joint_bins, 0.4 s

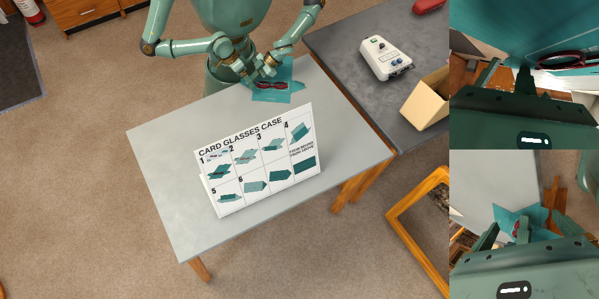R joints 8 37 -51 129 33 -80 -5, 324 -91 30, 42 34 -84, -90 7 -42, 110. L joints 29 19 -62 98 74 -63 -26, 329 -81 16, -5 -73 -68, 100 -8 0, 0. Torso joints 324. Base. Camera 1178 -553 1201, -45 17 -88, 45 89 -6

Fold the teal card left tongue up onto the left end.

131 127 129 125 131 128 127 255 128 128 128 128 128 128 128 0 128 128 128 128
